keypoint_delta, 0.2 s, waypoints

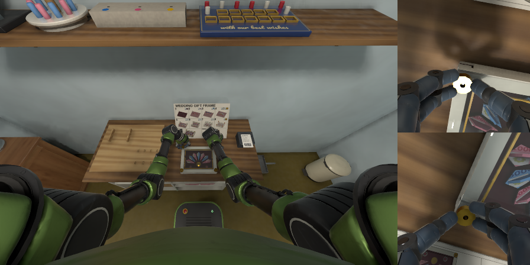R 121 916 445, -5 100 -2, -87 -5 -49, 15, tips 0 -16 144, 12 15 146, -12 17 146. L -119 917 443, -5 100 0, 99 5 9, 14, tips 0 17 144, 12 -14 145, -12 -15 145. Base. Head 0 57. Camera 1786, 0 85 53, 100 0 0

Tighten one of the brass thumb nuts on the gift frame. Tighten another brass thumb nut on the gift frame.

R500499496490500487511502526t500510496i500492498m500491497 L498499495486500491521502518t500490496i500505498m500503499 B500500500
